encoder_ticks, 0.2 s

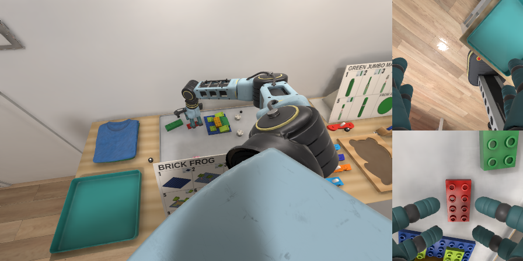R joints 41 63 -64 81 72 -68 40, 452 -417 30, 0 0 -100, 91 -40 0, 33, tips 19 -24 109, 19 24 109, -19 24 109, -19 -25 109. L joints 78 64 -54 101 -91 115 -56, 456 341 370, 0 0 -100, 0 -100 0, 112, tips 19 66 131, 19 -66 131, -19 -66 131, -19 66 131. Torso joints 727. Base. Head -48 55. Camera 102 -54 677, 38 -43 -82, -74 -67 0
2511,2765,1321,2969,2865,1271,2506,33,19,-24,109,19,24,109,-19,24,109,-19,-25,109,2934,2781,1430,3192,1015,3358,1415,112,19,66,131,19,-66,131,-19,-66,131,-19,66,131,727,0,0,2048,1502,2673

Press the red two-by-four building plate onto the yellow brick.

2510,2765,1321,2969,2865,1273,2505,33,19,-24,110,19,25,109,-19,24,109,-19,-25,109,2934,2781,1430,3192,1015,3358,1415,112,19,66,131,19,-66,131,-19,-66,131,-19,66,131,727,0,0,2048,1503,2673
